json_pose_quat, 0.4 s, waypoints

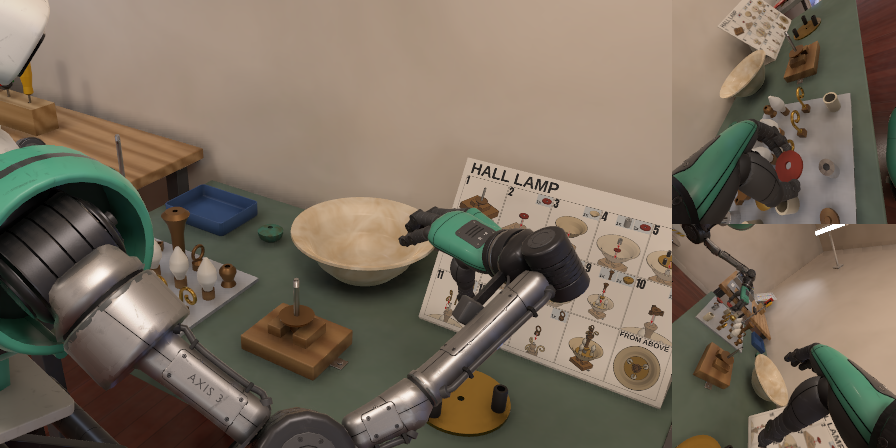R 494 -338 992, 34 47 -81, 0 87 50, 96, tips 15 -12 123, 21 106 124, 4 106 125, -13 107 122, -28 104 102. L 347 282 817, -1 0 -100, -74 68 1, 39, tips 16 -19 125, 24 -73 126, 6 -72 125, -10 -40 58, -21 -40 53. Base. Camera -200 -813 1504, 64 61 -47, 69 -72 1
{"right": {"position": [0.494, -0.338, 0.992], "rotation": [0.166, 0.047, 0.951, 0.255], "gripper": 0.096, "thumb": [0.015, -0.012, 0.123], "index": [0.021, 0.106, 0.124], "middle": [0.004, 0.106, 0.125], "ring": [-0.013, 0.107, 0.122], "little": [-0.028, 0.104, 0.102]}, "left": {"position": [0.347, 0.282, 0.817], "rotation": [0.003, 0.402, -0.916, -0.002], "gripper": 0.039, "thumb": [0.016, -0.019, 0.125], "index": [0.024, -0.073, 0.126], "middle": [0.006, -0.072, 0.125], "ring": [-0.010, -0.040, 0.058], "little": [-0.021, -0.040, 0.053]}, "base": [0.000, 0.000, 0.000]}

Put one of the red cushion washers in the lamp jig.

{"left": {"position": [0.401, 0.193, 0.853], "rotation": [0.002, 0.403, -0.915, 0.000], "gripper": 0.024, "thumb": [0.016, -0.034, 0.122], "index": [0.023, -0.065, 0.124], "middle": [0.006, -0.065, 0.123], "ring": [-0.010, -0.042, 0.056], "little": [-0.021, -0.041, 0.052]}}
